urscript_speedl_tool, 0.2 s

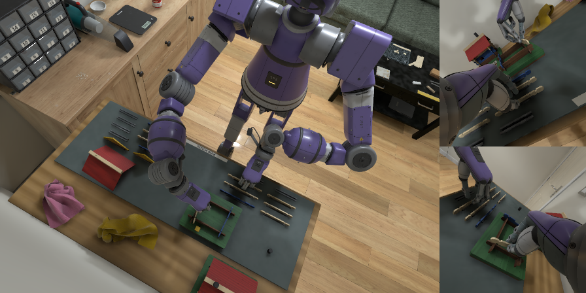R 26 885 237, 7 100 -3, 89 -8 -46, 0, tips 14 38 124, 24 50 126, 6 54 125, -10 43 56. L 199 925 344, -3 100 -6, 45 7 89, 13, tips 15 -33 124, 24 -61 126, 6 -61 125, -10 -40 66. Base. Camera 970, 9 88 46, 99 -11 0

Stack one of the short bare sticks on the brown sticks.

speedl(in_tool([0.003, -0.002, 0.002, -0.03, -0.06, 0.26]), a=5) # right
rq_move(255) # right
set_thumb([0.000, 0.000, 0.000]) # right
set_index([0.000, 0.000, 0.000]) # right
set_middle([0.000, 0.000, 0.000]) # right
set_ring([0.000, 0.000, 0.000]) # right
speedl(in_tool([0.000, 0.000, 0.000, 0.00, 0.00, 0.00]), a=5) # left
rq_move(222) # left
set_thumb([0.000, 0.000, 0.000]) # left
set_index([0.000, 0.000, 0.000]) # left
set_middle([0.000, 0.000, 0.000]) # left
set_ring([0.000, 0.000, 0.000]) # left
set_base([0.000, 0.000, 0.00])
